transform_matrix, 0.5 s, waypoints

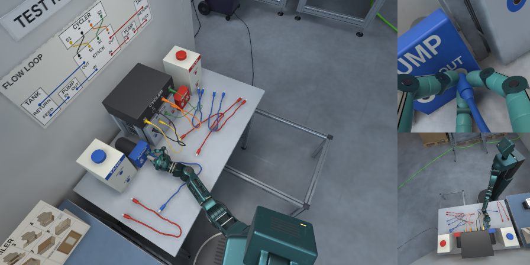R 440 580 862, 40 86 -33, 35 -47 -81, 10, tips 0 -15 149, 11 6 149, -11 6 149. Base. Camera -14 101 2055, 47 19 -86, 26 -96 -6
matrix: 0.849 0.350 0.395 0.440 -0.205 -0.471 0.858 0.580 0.486 -0.810 -0.328 0.862; gripper: 0.010; thumb: 0.000 -0.015 0.149; index: 0.011 0.006 0.149; middle: -0.011 0.006 0.149
base: 0.000 0.000 0.000

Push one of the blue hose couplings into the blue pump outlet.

matrix: 0.847 0.363 0.388 0.443 -0.206 -0.448 0.870 0.595 0.490 -0.817 -0.304 0.860; gripper: 0.012; thumb: -0.001 0.004 0.138; index: -0.017 -0.009 0.128; middle: 0.019 -0.006 0.128
